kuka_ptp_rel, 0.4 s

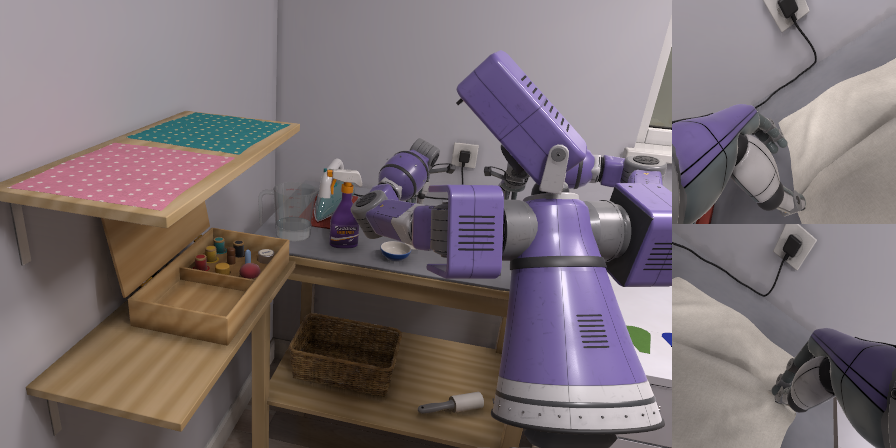R joints 129 38 -97 103 -122 83 -93, 597 -139 78, 1 0 -100, 94 -34 0, 0, tips 13 42 124, 21 46 124, 6 50 126, -12 46 122. L joints 101 23 -53 78 44 -80 30, 678 95 70, 0 2 -100, -98 19 0, 64, tips 15 -8 125, 21 -86 126, 4 -87 126, -13 -87 122. Torso joints 355. Base. Camera -860 556 676, 91 -12 -40, -11 -99 6

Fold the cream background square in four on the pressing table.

L: PTP_REL {A1 -3.11, A2 0.30, A3 -0.23, A4 1.53, A5 -1.12, A6 2.38, A7 0.74}
L: GRIP(64.1)
